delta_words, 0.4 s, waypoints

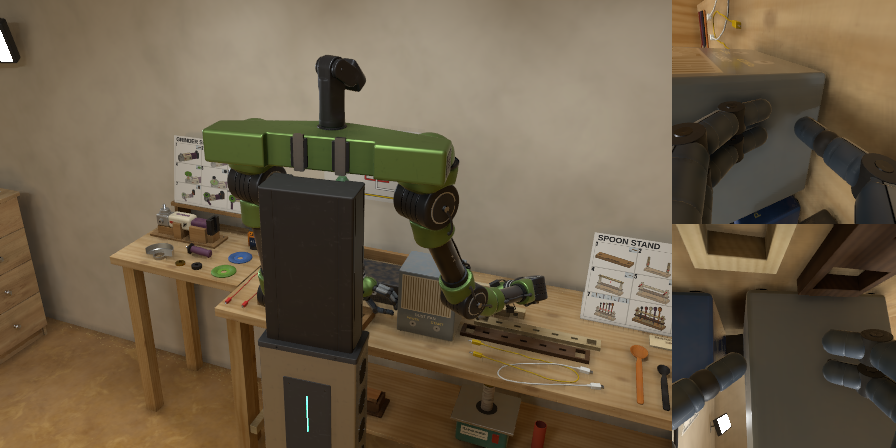R 442 1117 1748, -82 57 7, -8 0 -100, 50, tips 0 -34 131, 12 33 132, -12 34 132. L 185 1119 1752, 80 50 -34, -46 87 20, 18, tips 0 17 145, 12 -18 147, -12 -20 148. Base. Camera 2030, 0 42 91, 100 0 0

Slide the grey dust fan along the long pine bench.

R left 20 away 8 tipaway 0 close 1t500501500i500500500m500500500 L right 4 near 4 tipaway 0 close 3t500500500i500502499m500504499 B500500500
